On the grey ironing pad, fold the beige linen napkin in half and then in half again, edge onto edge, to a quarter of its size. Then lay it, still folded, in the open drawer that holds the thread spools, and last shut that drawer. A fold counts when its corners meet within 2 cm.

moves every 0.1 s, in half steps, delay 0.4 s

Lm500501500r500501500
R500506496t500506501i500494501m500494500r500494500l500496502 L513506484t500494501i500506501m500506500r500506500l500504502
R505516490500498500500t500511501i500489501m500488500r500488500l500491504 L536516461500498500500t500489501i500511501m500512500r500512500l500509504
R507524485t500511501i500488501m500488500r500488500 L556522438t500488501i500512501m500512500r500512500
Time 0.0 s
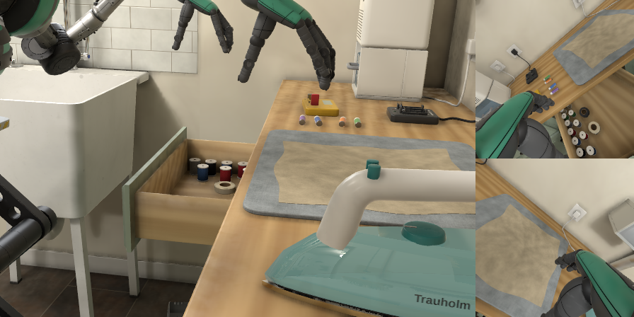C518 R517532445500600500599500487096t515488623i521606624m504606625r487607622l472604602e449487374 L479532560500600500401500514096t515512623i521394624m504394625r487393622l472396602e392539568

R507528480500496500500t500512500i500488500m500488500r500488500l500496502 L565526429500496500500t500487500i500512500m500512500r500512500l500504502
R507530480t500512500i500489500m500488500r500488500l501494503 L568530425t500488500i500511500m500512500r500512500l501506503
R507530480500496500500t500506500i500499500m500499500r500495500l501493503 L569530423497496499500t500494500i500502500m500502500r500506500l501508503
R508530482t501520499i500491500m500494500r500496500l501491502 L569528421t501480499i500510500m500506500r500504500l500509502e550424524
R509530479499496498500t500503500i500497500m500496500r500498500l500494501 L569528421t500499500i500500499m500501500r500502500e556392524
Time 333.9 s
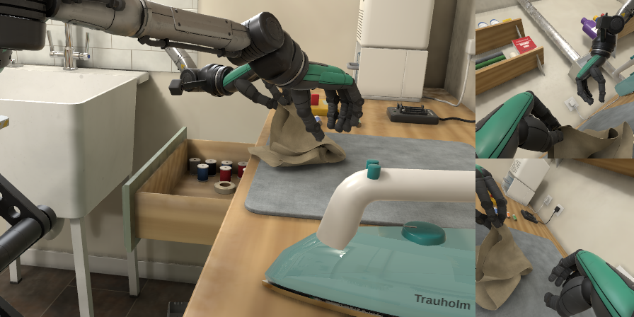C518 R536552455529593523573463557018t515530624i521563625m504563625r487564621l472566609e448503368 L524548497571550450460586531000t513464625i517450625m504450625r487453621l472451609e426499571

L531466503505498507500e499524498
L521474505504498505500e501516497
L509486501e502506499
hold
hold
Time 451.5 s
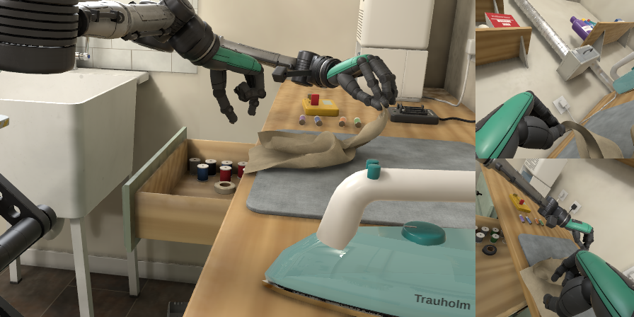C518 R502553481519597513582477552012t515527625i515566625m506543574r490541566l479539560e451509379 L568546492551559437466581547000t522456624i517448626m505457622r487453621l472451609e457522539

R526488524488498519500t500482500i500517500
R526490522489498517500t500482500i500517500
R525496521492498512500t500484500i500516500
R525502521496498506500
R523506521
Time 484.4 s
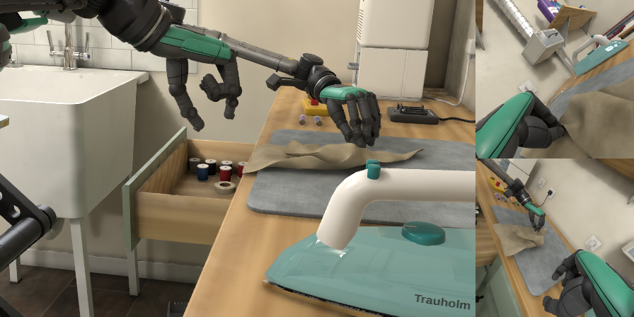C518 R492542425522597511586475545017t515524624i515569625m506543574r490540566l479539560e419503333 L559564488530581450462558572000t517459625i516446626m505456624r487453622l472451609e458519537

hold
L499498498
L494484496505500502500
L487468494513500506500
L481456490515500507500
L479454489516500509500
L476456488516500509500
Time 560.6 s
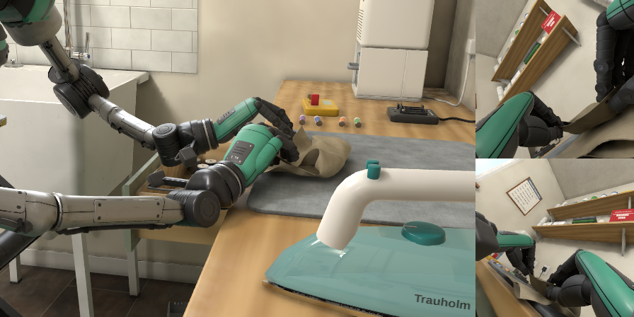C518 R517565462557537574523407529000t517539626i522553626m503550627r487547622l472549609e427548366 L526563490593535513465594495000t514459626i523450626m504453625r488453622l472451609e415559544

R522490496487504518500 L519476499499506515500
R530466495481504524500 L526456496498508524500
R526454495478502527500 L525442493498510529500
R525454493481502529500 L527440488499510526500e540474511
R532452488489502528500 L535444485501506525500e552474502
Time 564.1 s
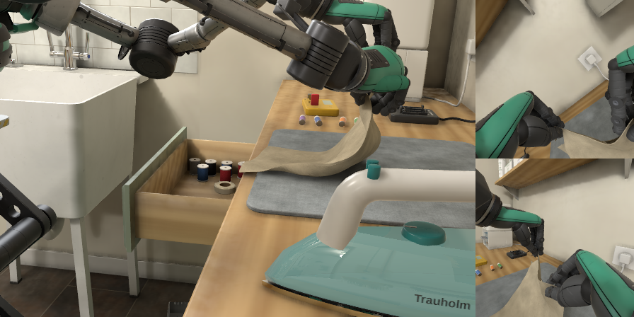C518 R549539452513569571584454529000t517539626i522553626m503551627r487547622l472549609e451491380 L562529478547588508412547507000t514459625i523450626m504452626r488453622l472451609e457533526

R471528507489494472500 L460548513495496470500e439544521
R465534509495494474500 L456546514496496474500
R459538511497496475500 L454546515498496477500
R457540512500498477500 L455544517498496477500
R456544512500500477500 L456542519496496478500
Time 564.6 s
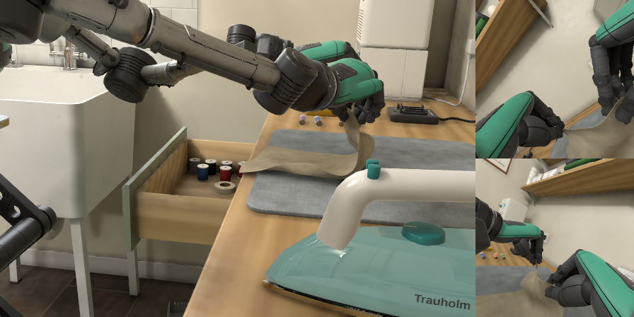C518 R543545453529572563565437541000t517539626i522553626m503550627r487547622l472549609e448502368 L554542481571570507430571501000t514459626i523450626m504452626r488453622l472451609e442548535

R454544515500500478500 L456540519497496482500
R452542516501500480500 L456538519499496485500e459512515
R452538516503500484500 L454536519500494487500e463506516
R451538516504500488500 L454534519500494489500
R451532516505500490500 L454528519502494489500
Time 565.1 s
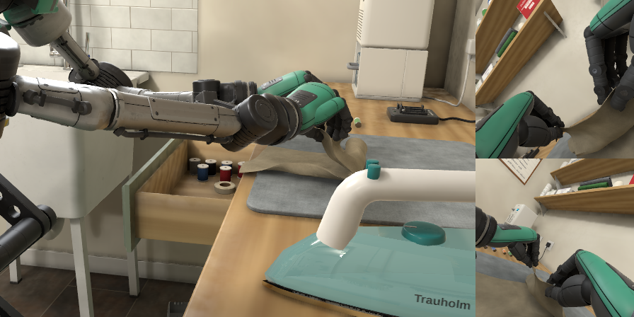C518 R533554456543566562549425545000t517539626i522553626m503550627r487547622l472549609e440524361 L543553484585553507447585497000t514459626i523450626m504453626r488453622l472451609e427557539

R451528516505500492500 L456524519502494489500
R460518513504500494500 L463518516501496491500
R467510510503500497500 L473512512502496493500
R481504507 L486506508
hold
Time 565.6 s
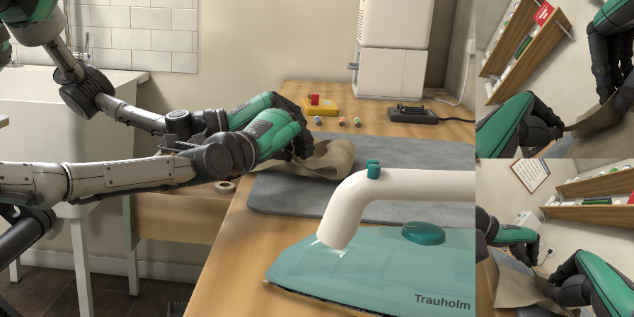C518 R521564461552558563538418543000t517539626i522553626m503550627r487547622l472549609e428544362 L531562489590542510458591495000t514459626i523450626m504453626r488453622l472451609e416559543

R499500498502498499500
R499500498
hold
L501498502
R497498499 L499498503
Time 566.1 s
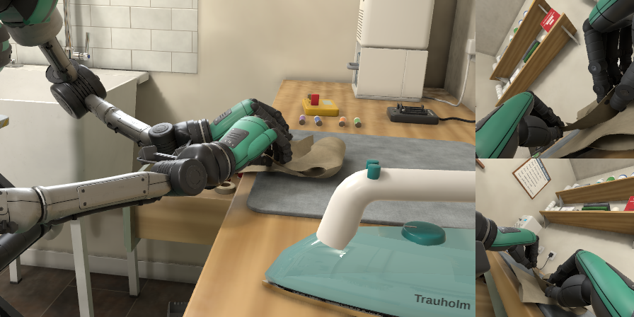C518 R514566463554554564536416541000t517539626i522553626m503550627r487547622l472549609e422551363 L524564491592537512463593495000t514459626i523450626m504453625r488453622l472451609e412559545

R488500502501500497500 L493502505499500498500
R477502507503500497500 L485506506
R469504509505500496500 L479506508500498496500
R467502510507500495500 L478506508502498493500
R470504511507500495500 L479506508
R476504509507500495500 L484506508500500496500
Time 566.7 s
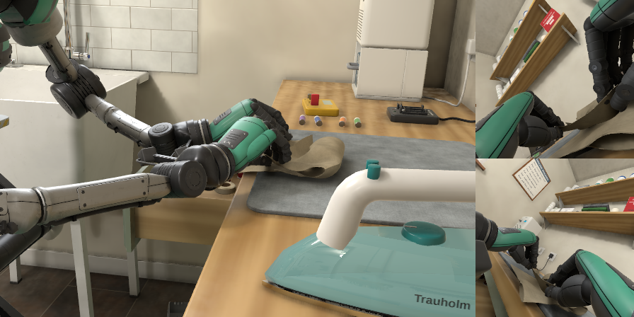C518 R513566463554553565535415540000t517539626i522553626m503550627r487547622l472549609e422551363 L524565491592537512463593495000t514459626i523450626m504453625r488453622l472451609e411559545

R485502506 L491502505
R494500500 L497502503
hold
hold
hold
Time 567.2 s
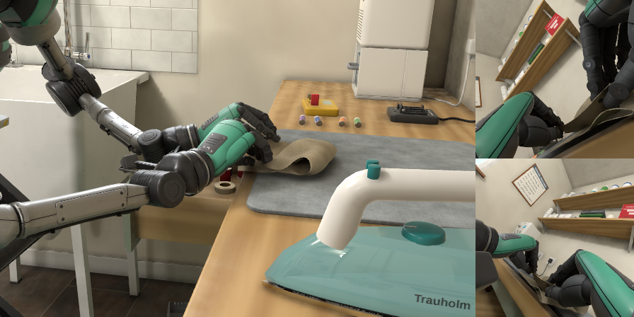C518 R507567466556548568532412536000t517539626i522553626m503550627r487547622l472549609e415557365 L519566493593534513467594495000t514460626i523450625m504453625r488453622l472451609e408558547

R501494504
R503490507t500516493i499493496m501497496r500505500l499505501
R504488505t499501497i499504499m500507498r499514501l499509501
R503490503t498490499i499513500m500514499r500516500l500515501
R501492502t498487500i499512500m500514500r501510500l500512500
R501492504i500509500r501507499l500506499
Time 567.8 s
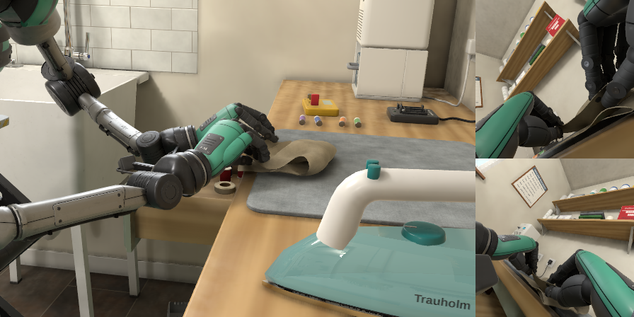C518 R506567467556547568531412535000t517539626i522553626m503550627r487547622l472549609e414557365 L518566493594532513468595495000t514460626i523450625m504453625r488453622l472451609e408558548

Rt500496500i500503499m500503500l501505499
R503494501l501504500
Ri500499500
R500496500
R495498498
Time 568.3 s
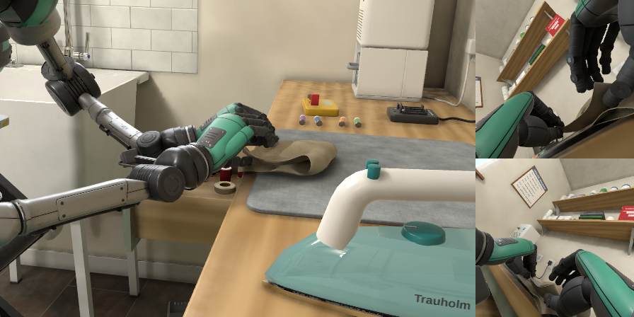C518 R506565468556547568531412535022t515528624i521566626m504566625r488564622l472564609e415557365 L518566493594533513468595495000t514459626i523450626m504453625r488453622l472451609e408558548

R488496496
R483496494499500498500
R478496493
R474498488
R472496487
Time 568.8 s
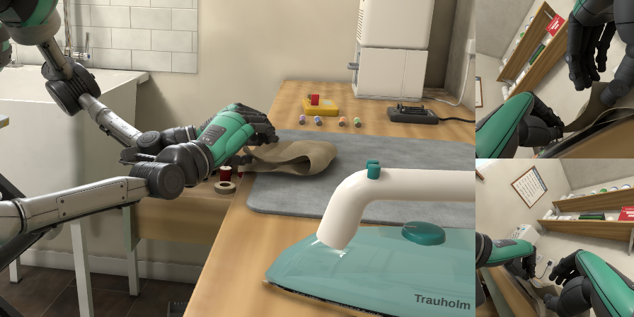C518 R506564468556547568531412535023t515528624i521565625m504566625r488566621l473568609e415557365 L518566493594533513468595495000t514459626i523450626m504453625r488453622l472451609e408558548

R467494487
R467488487499500503500
R472474483492500507500
R480460480484500515500
R487448483479500519500
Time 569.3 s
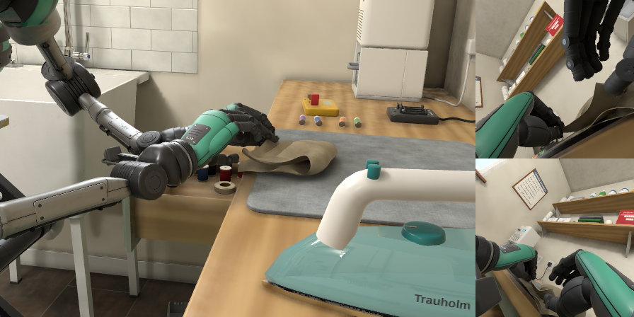C518 R500563465557546568530411535023t515528624i521565625m504566625r488566621l473568609e410558362 L518566493594533513468595495000t514459626i523450626m504453625r488453622l472451609e408558548

R495448491479500519500
R499466496487500511500
hold
hold
hold
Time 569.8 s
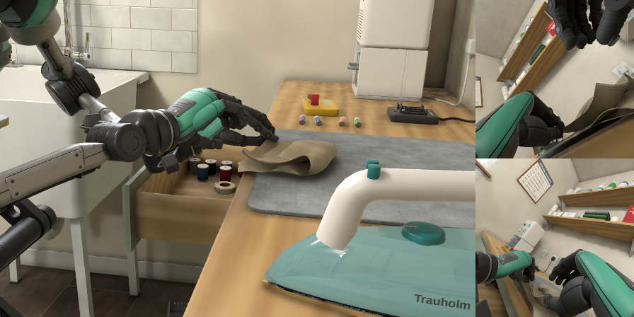C518 R494556461552558563538418544023t515528624i521565625m504566625r488566621l473568609e406556356 L518566493594532513468595495000t514459626i523450626m504453625r488453622l472451609e408558548

R527492515496502501500t500495500i500506500m500505500r500506500l500505500
R554486535495504504500t500491500i500510500m500509500r500509500l500509500
R567480547494504507500r500508500e570490551
R567482547494504507500e573478547
R568482545493506505500e570474549
